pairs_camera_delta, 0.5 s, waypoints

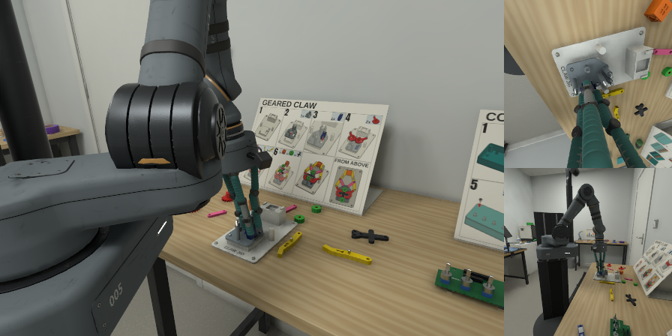R -3 123 670, 21 93 32, 10 -34 93, 19. Base. Camera 399, -4 -94 -34

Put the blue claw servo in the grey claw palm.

position x=+4 y=+6 z=+0 rotation rx=+0.5 ry=-3.3 rz=+8.2 grip=-11 | base forward=+0 left=+0 turn_left=+0.0
